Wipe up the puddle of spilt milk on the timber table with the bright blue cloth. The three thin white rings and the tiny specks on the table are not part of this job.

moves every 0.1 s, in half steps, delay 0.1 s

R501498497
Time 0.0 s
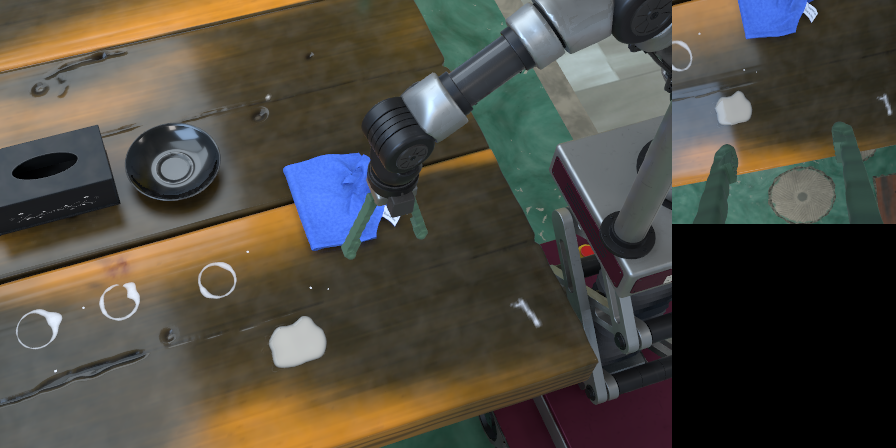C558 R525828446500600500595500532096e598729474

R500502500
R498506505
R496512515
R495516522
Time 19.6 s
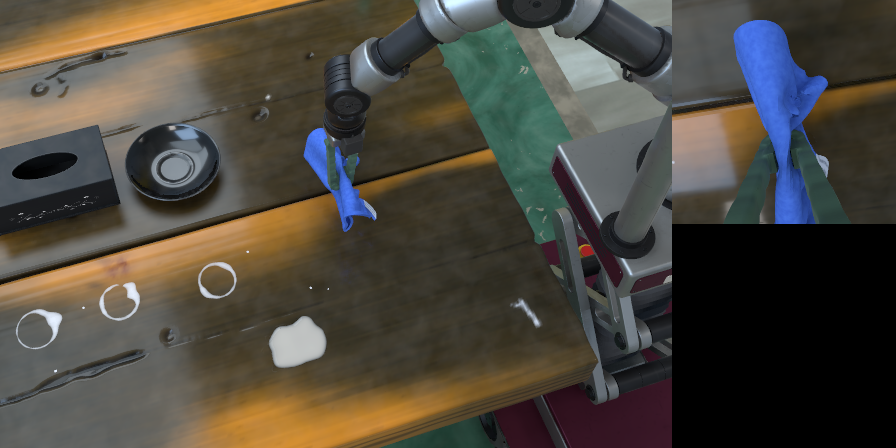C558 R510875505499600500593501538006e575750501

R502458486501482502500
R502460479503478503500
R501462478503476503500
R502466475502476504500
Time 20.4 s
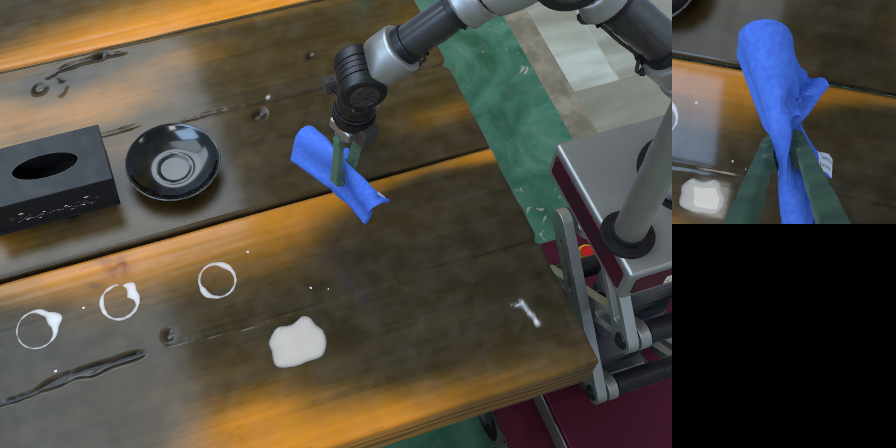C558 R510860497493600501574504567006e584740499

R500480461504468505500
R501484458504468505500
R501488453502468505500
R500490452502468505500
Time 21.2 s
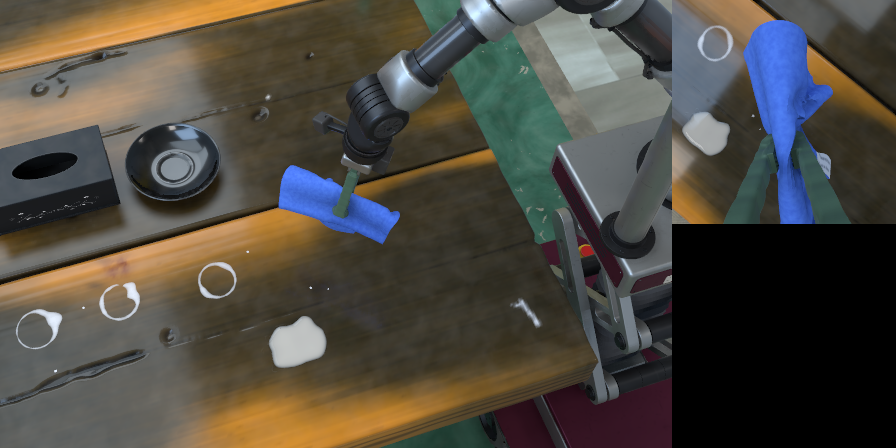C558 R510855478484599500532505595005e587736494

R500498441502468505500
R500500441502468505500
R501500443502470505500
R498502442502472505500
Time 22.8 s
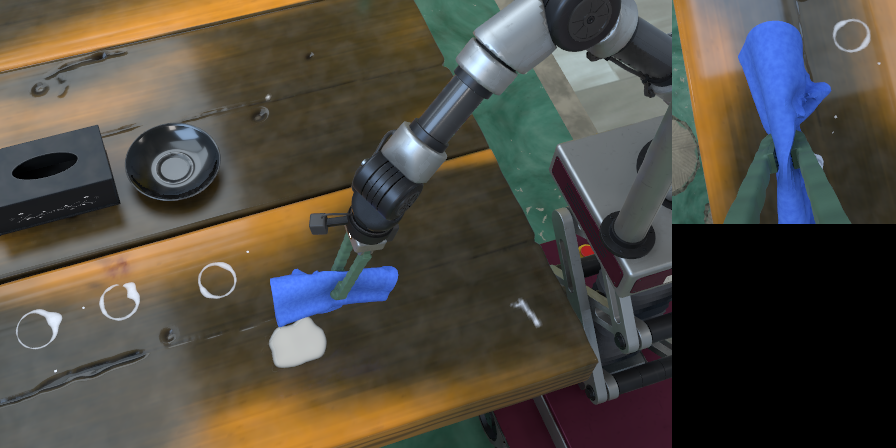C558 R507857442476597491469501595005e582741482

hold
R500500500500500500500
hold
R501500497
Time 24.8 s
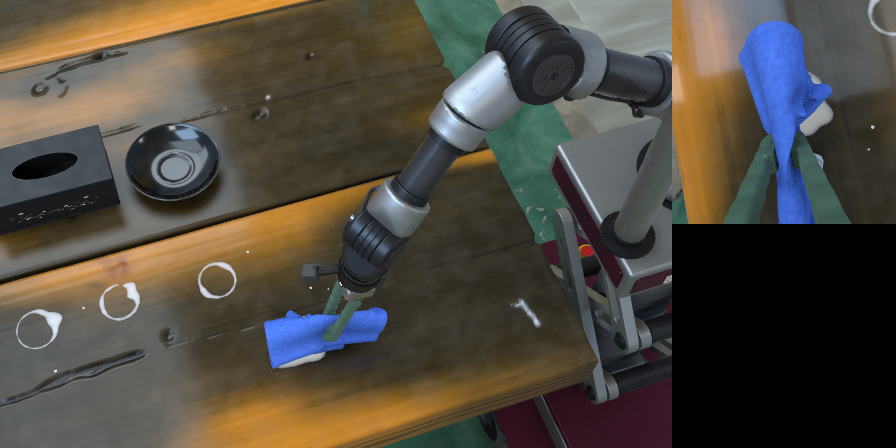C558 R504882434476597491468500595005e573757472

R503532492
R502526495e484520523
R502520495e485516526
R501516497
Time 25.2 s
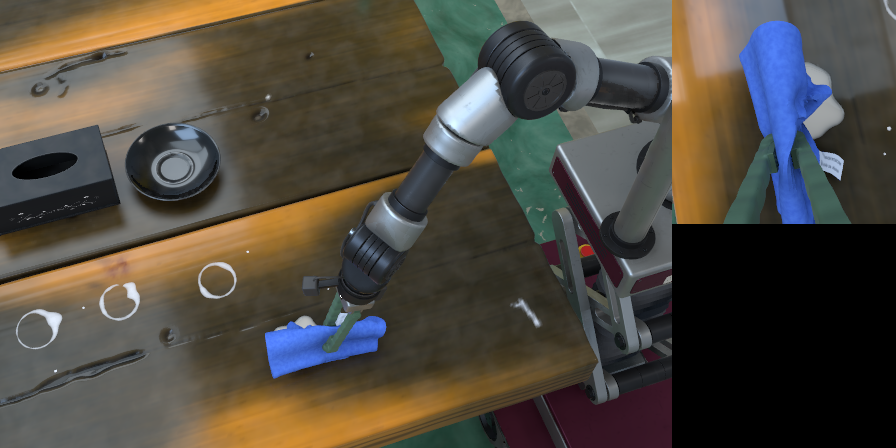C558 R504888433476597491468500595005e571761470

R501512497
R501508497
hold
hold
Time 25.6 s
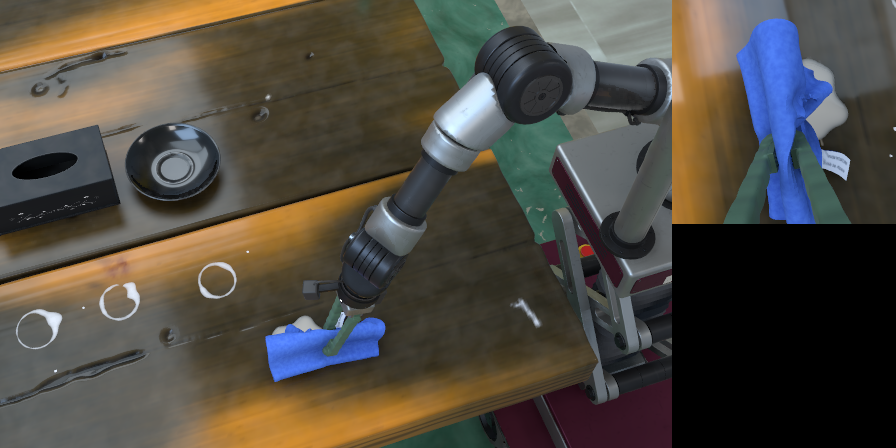C558 R505891433475597491468500595005e570763469

hold
hold
R502502499
R502506499
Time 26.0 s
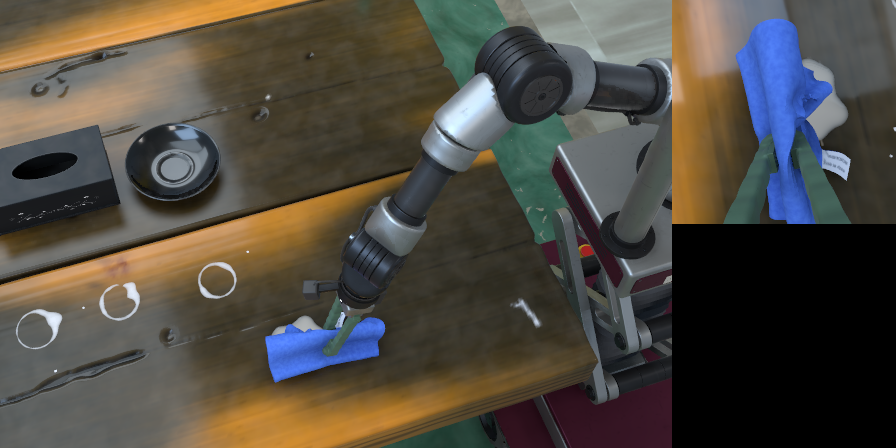C558 R505891433475597491468500595005e570763469

R501508497
R499508498
R502506499
R502506499
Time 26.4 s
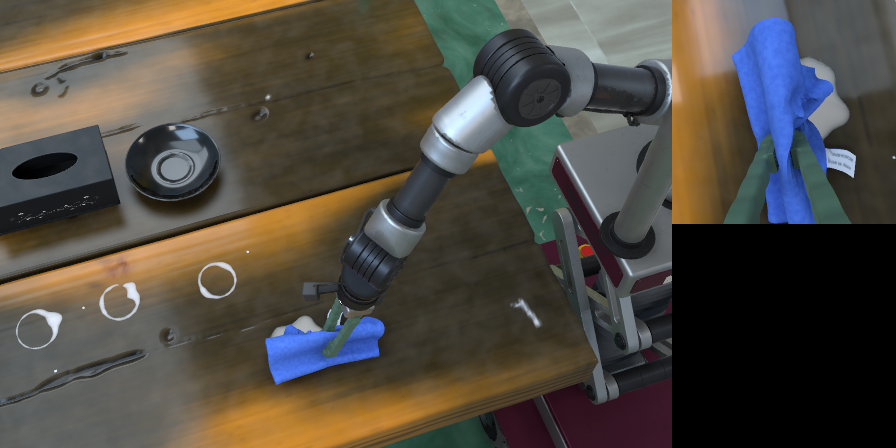C558 R504892433475597491468500595005e570764469

R501506497
R501508497
R502508499
R502506499
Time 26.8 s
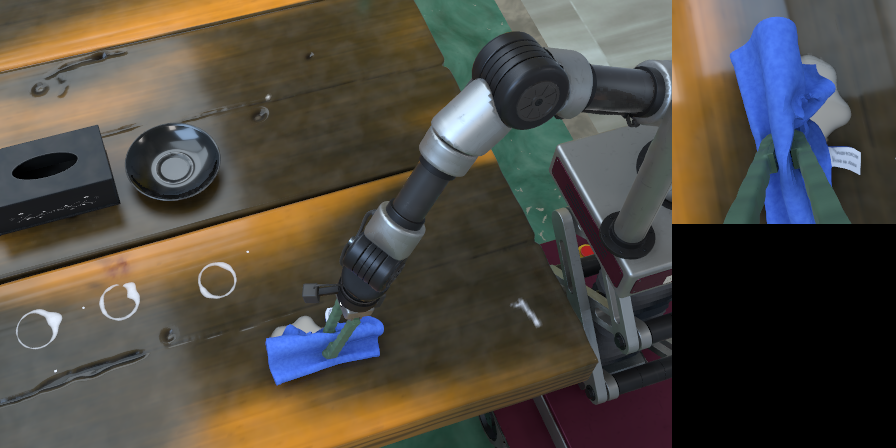C558 R505894433475597491468500595005e569765468

R502506499
R501508497
R501508497
R502508499
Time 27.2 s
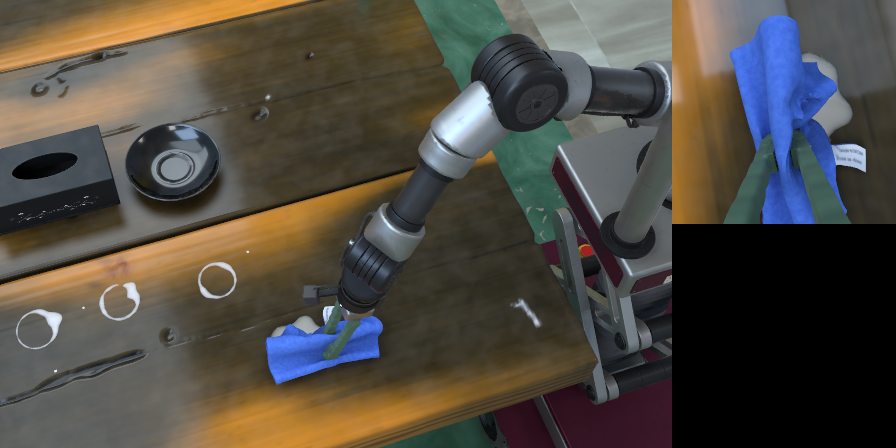C558 R504895433475597491468500595005e569766468

R502500499
hold
hold
hold
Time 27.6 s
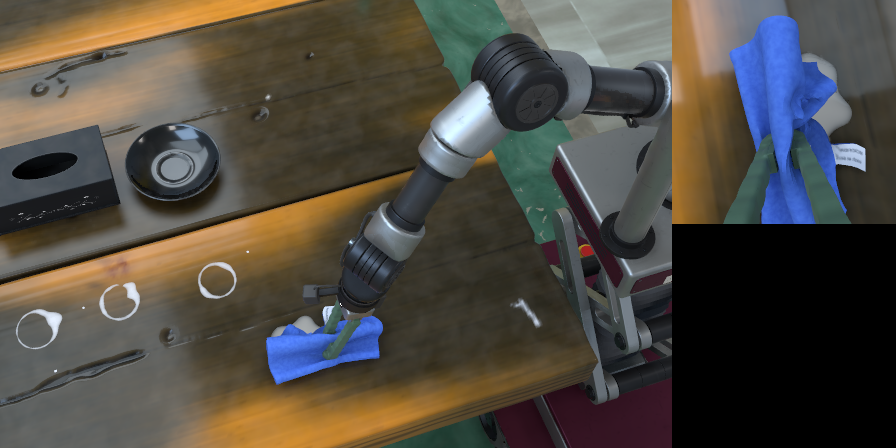C558 R505895433475597491468501595006e569766468

hold
hold
R499502498
R494502496
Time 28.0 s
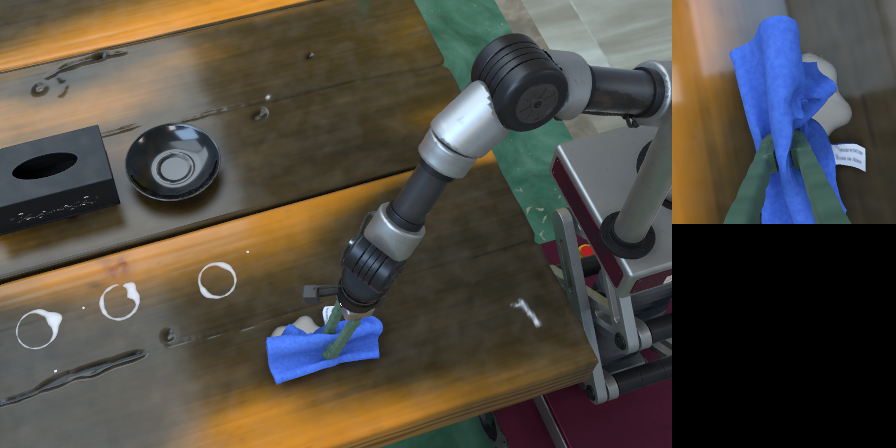C558 R505895433475597491468500595006e569766468

R489502494
R486504493
R483504492
R483504492
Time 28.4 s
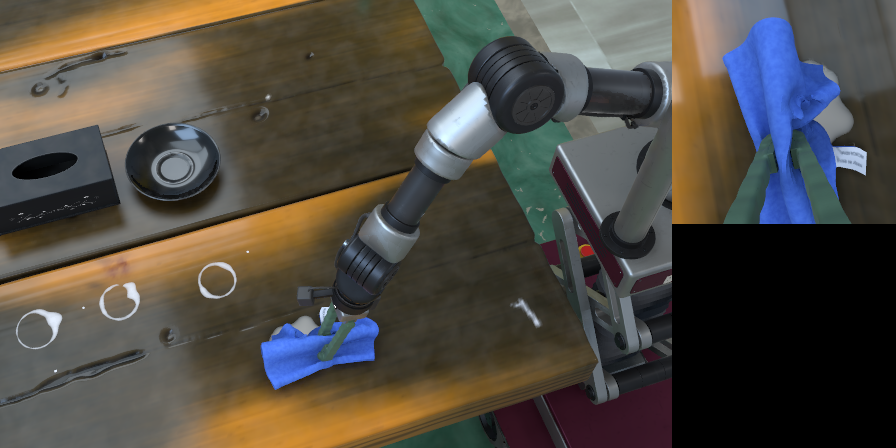C558 R502895432476597491468501595005e568768468

R484504494
R486504493
R485504491
R485504491
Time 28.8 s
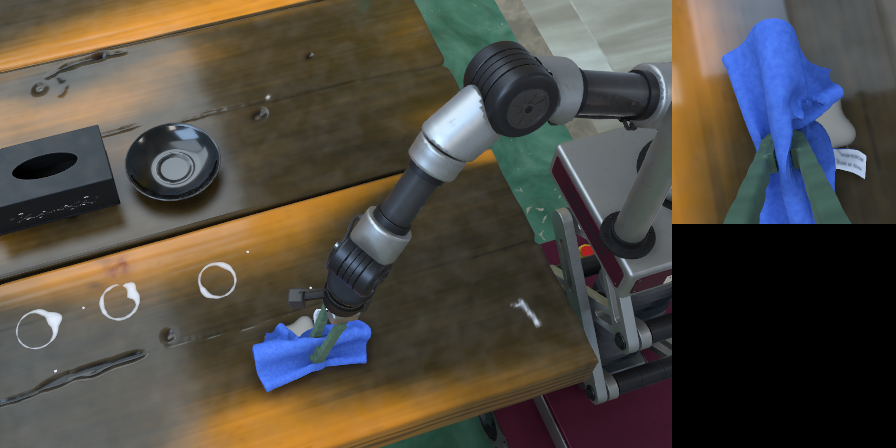C558 R499895431476597491468501595005e567770469

R483504492
R483504492
R485504491
R485504491
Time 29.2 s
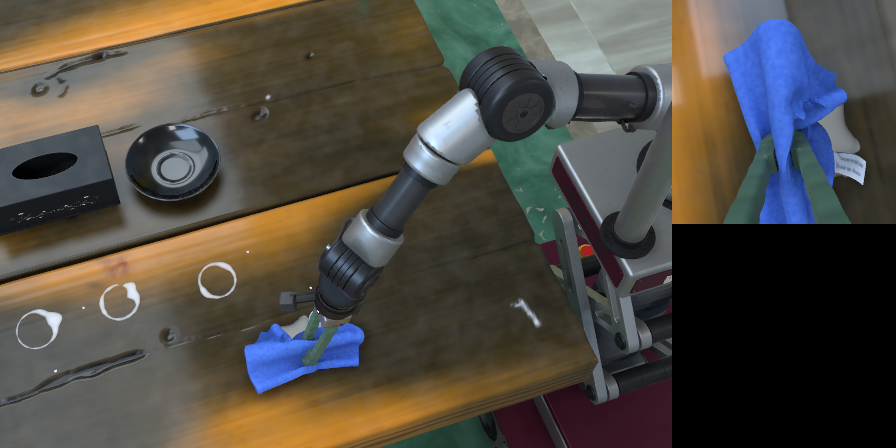C558 R495895430476597491468500595005e566773469

R483504492
R483504492
R486504493
R486504493
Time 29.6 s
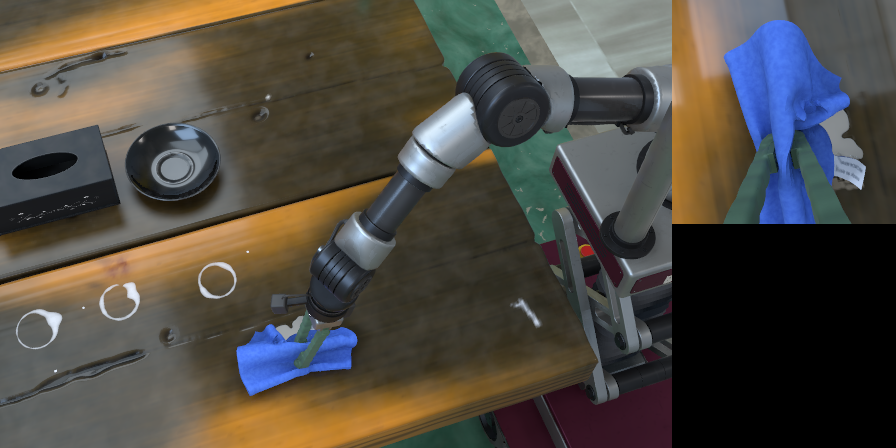C558 R492895429476597491468501595005e565776469

R483504492
R483504492
R483504492
R484504494
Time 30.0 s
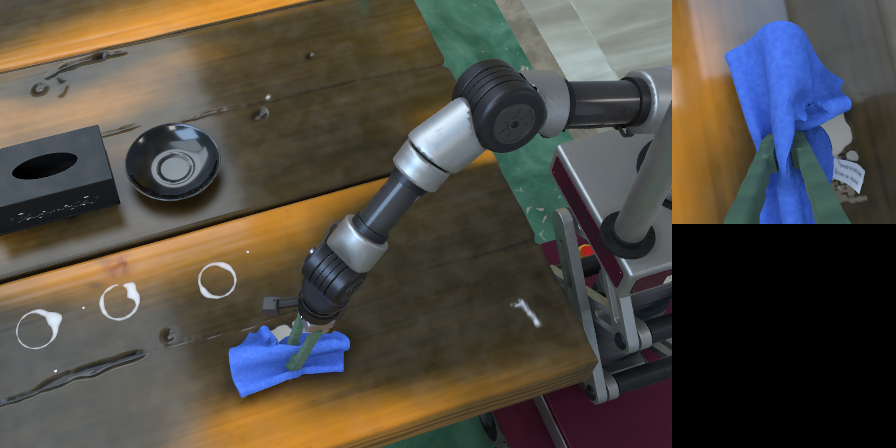C558 R489895428476597491468501595005e564779468

R483504492
R483504492
R485504491
R485504491
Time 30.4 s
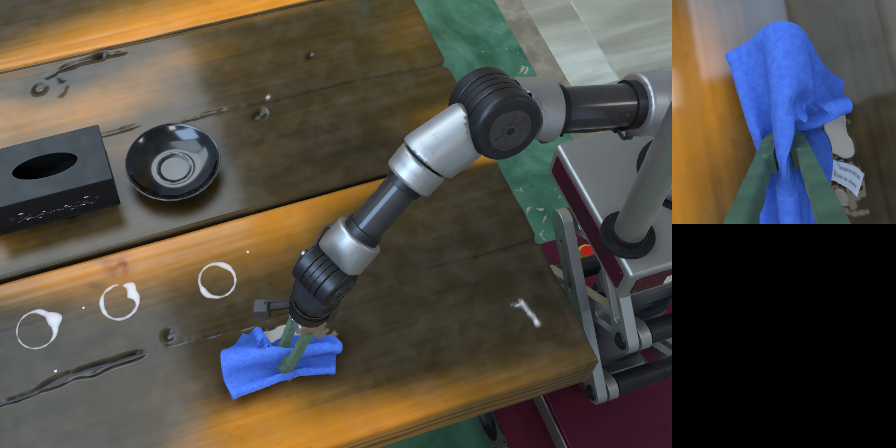C558 R486895427476597491468501595005e563782468

R485504491
R483504492
R483504492
R484504494
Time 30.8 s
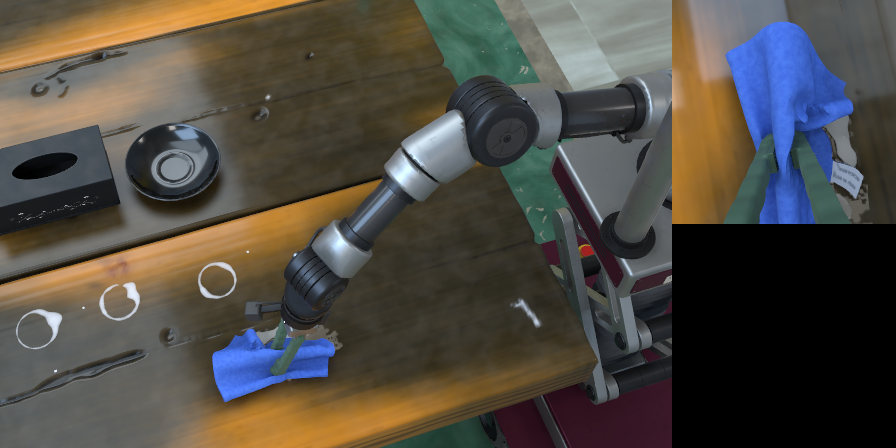C558 R482895426476597491468501595006e562786467

R485504496
R484504498
R485504500
R485504505
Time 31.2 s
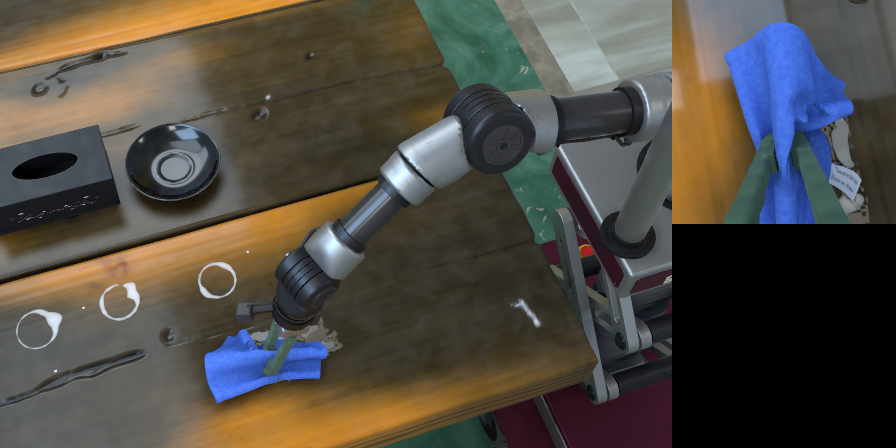C558 R479895426476597491468501595006e561789467

R486504508
R489506509
R492504512
R498504514
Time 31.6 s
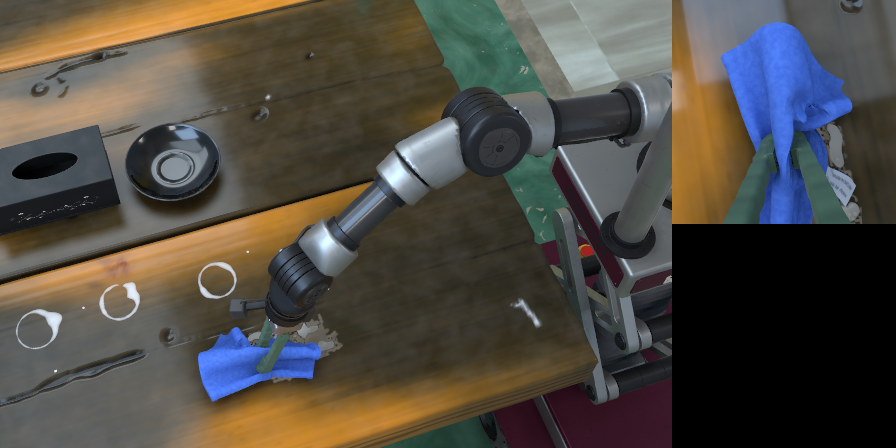C558 R477895427476597491468501595006e561792467

R501504517
R505504515
R508506514
R512504512
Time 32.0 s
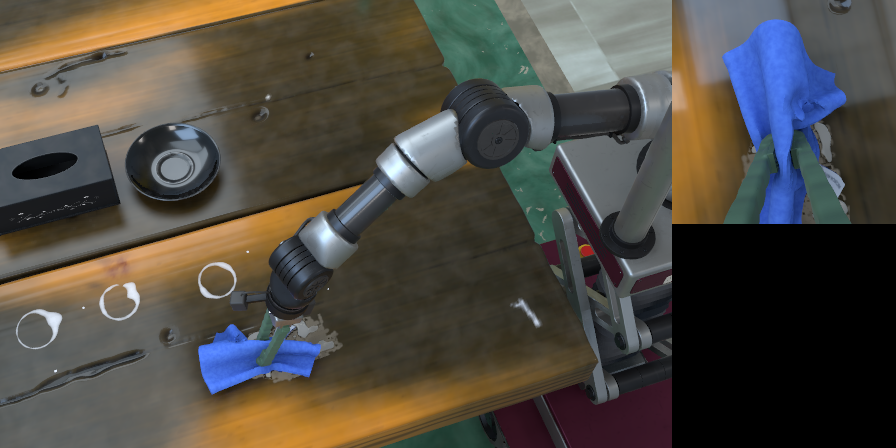C558 R477895430475596491468501595006e561790470

R512504512
hold
hold
hold
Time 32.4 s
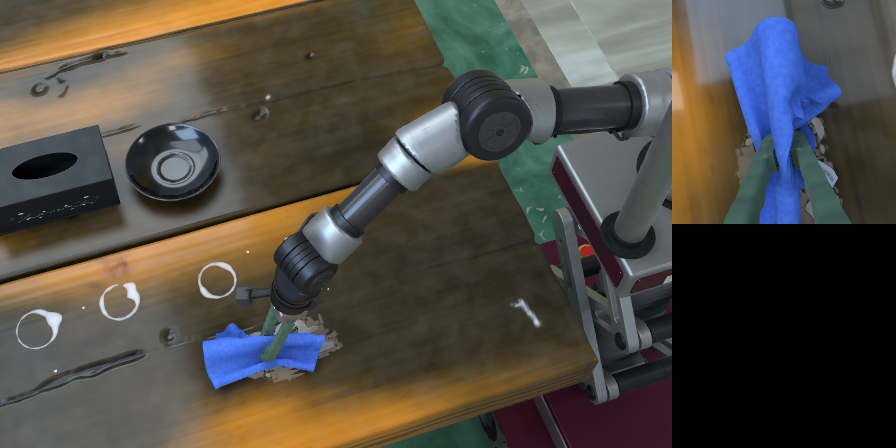C558 R478895432475596491468501595006e561787471

hold
R499506503
R495506502
R491506504
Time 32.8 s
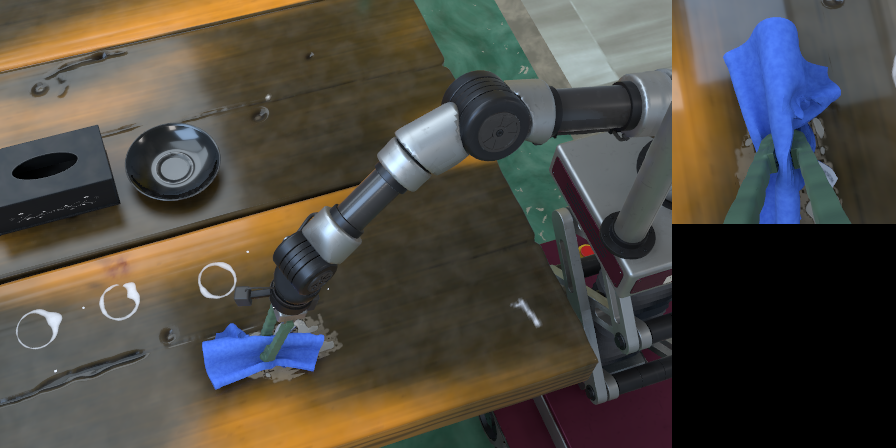C558 R478895432475596491468501595006e561788471

R489506505
R489506505
R488506503
R488506503
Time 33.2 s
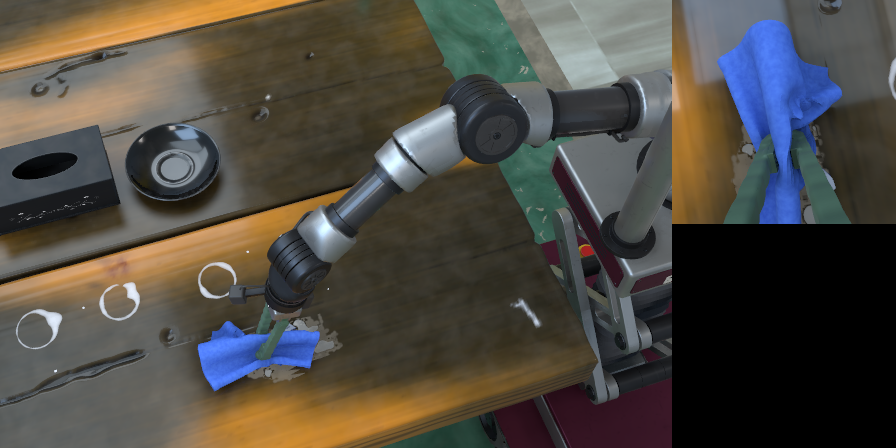C558 R476895433476597491468501595006e560790471

R488506503
R490506507
R491506509
R493506510
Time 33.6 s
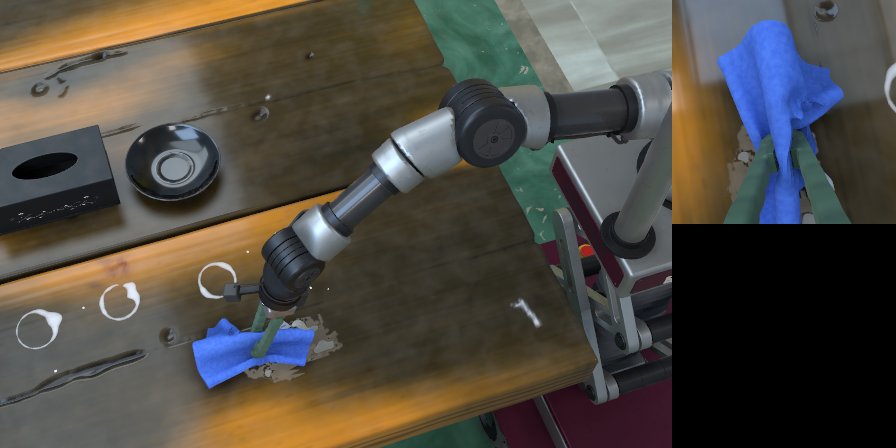C558 R474895434476597491468501595006e560792472

R493506510
R496504511
R499506512
R502506510
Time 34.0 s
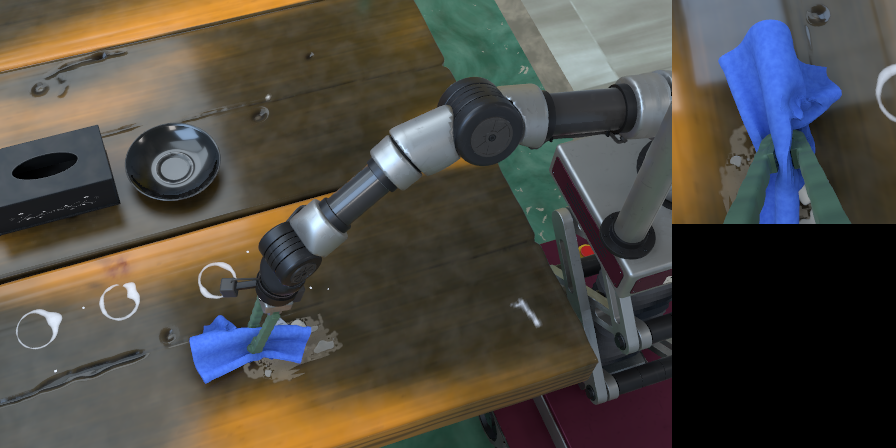C558 R473895436475597491468501595006e559793473

R507506510
R509506511
R511506510
R512506508
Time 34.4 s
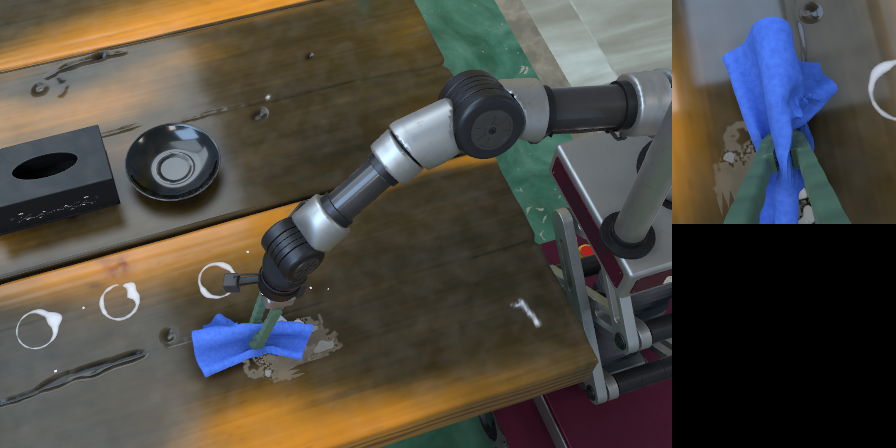C558 R474895438475596491468501595006e559791474

R513506505
R515506504
R515506504
R514506502
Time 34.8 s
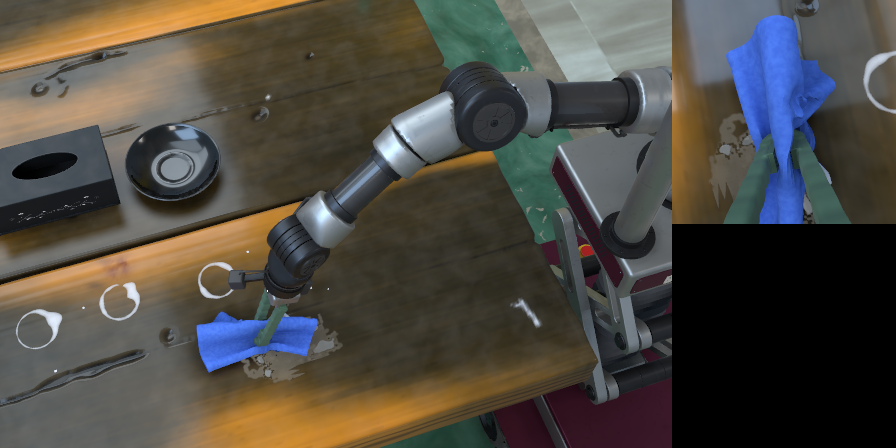C558 R476895439475596491468501595006e560788476

R514506502
R516506502
R516506502
R516506502
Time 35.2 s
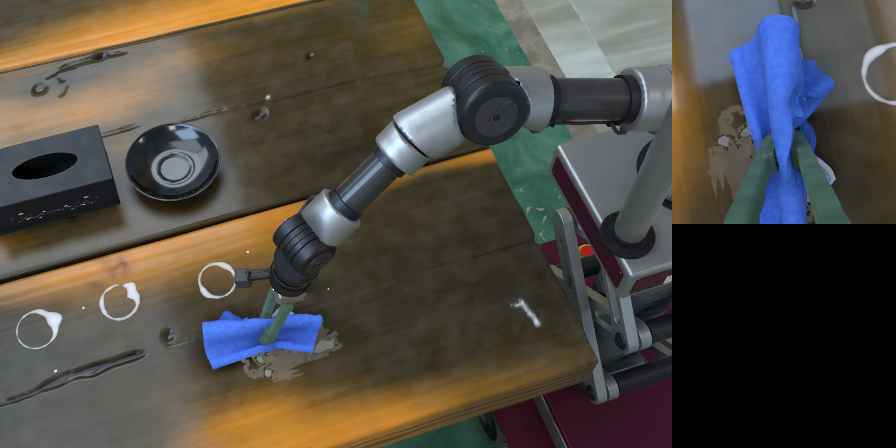C558 R478895440475596491468501595005e560785476

R514506502
R515506504
R517506503
R517506503
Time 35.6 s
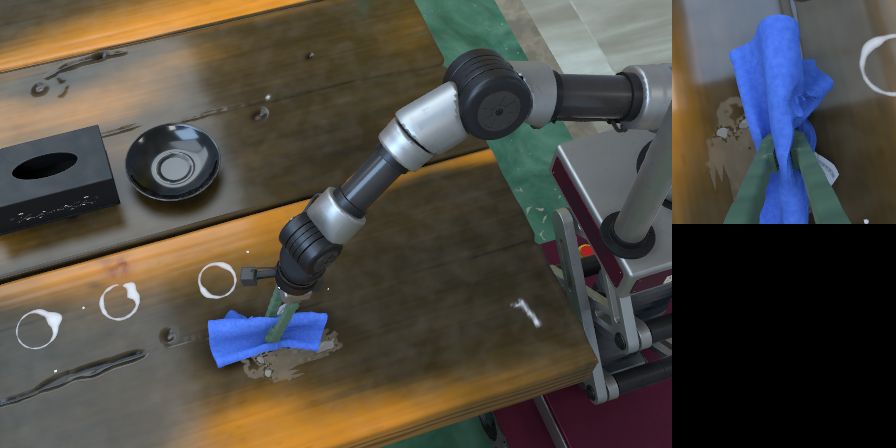C558 R480895441475596491468501595006e561783477

R514506502
R514506502
R514506502
R517506503
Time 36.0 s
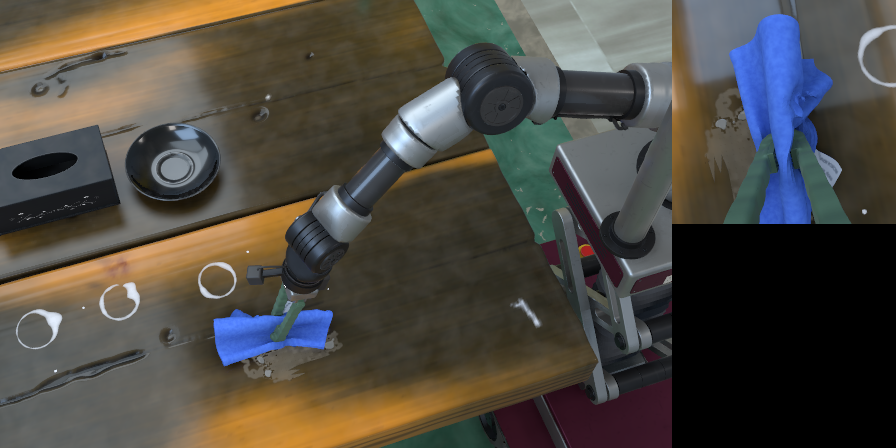C558 R483895441475596491468501595006e561780477

R517506503
R516506502
R514506502
R514506502
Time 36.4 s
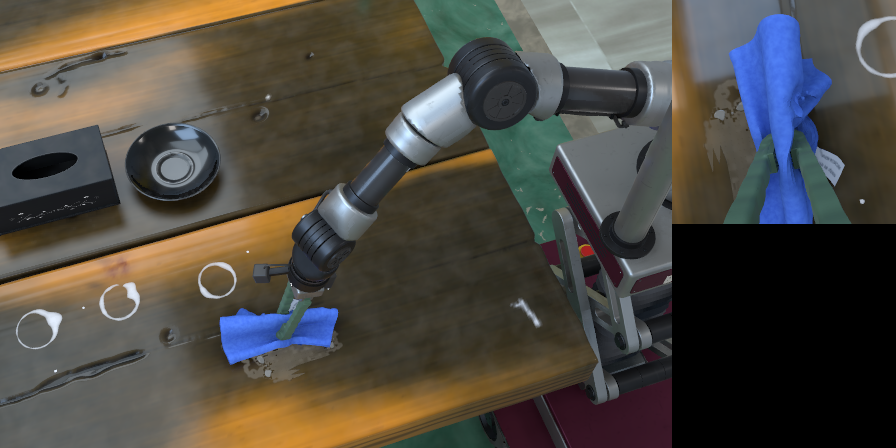C558 R485895442475596491468501595005e562778478

R517506503
R517506503
R515506504
R514506502
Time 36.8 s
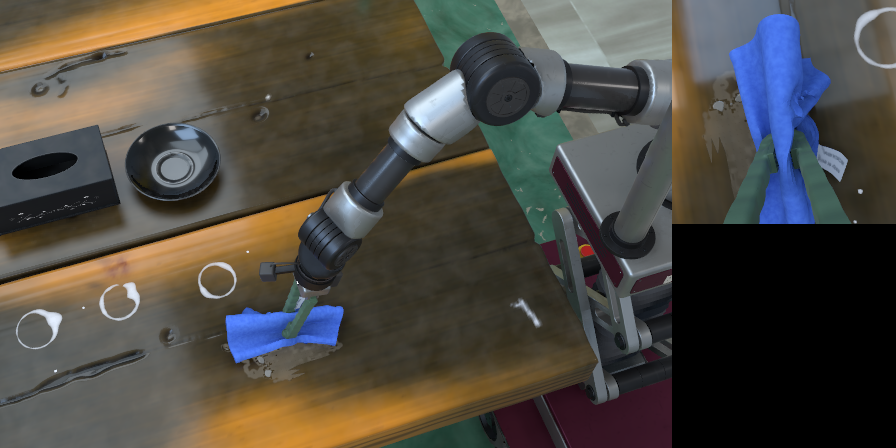C558 R488895443475596491468501595006e563776478

R517506503
R517506503
R514506502
R514506502
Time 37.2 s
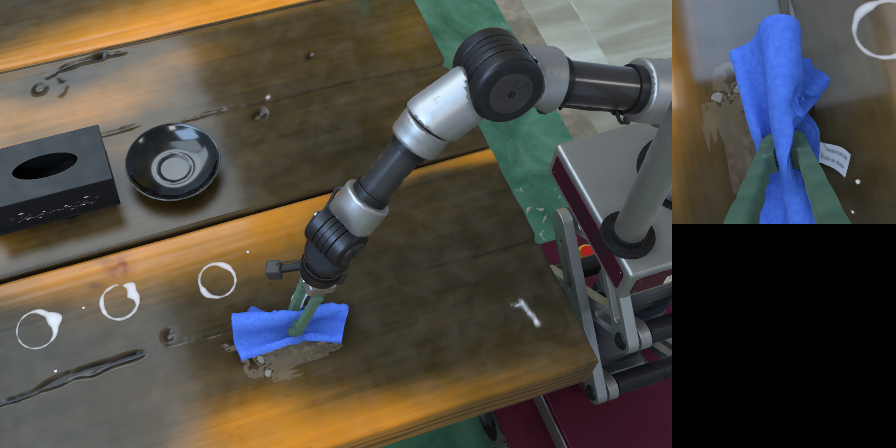C558 R490895444475596491468501595006e564773478

R516506502
R516506502
R516506502
R517506503
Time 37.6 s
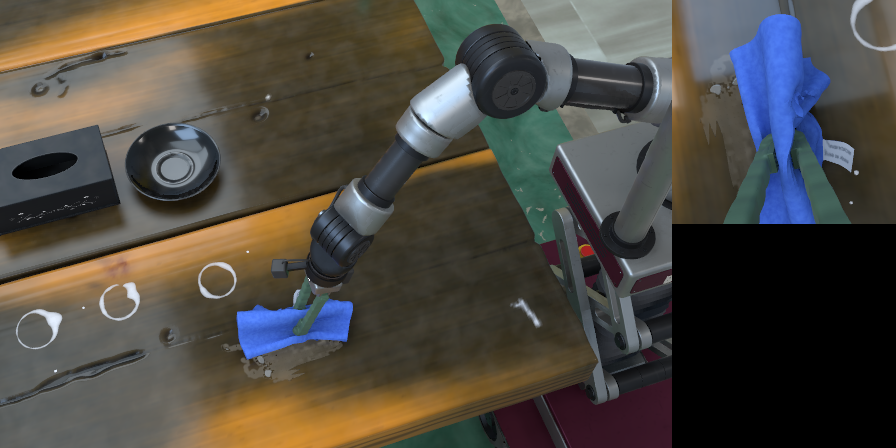C558 R492895444475596491468501595005e564772478

R517506503
R514506502
R514506502
R517506503
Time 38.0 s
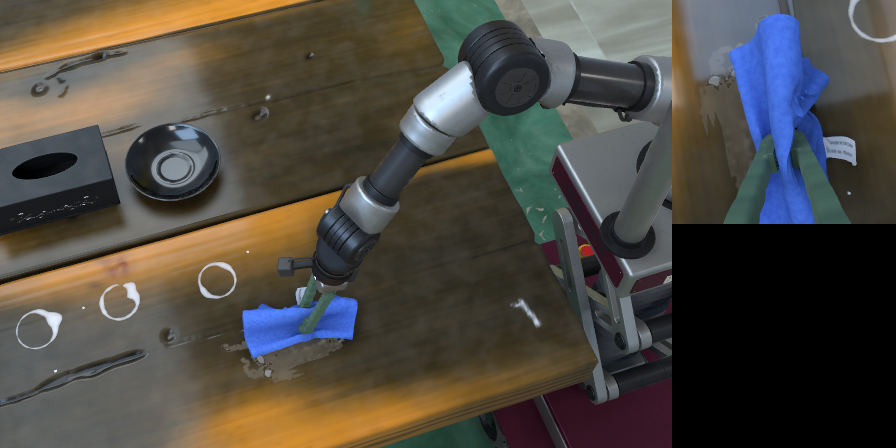C558 R494895445475596491468501595006e565770478

R517506503
R516506502
R515506500
R515506500
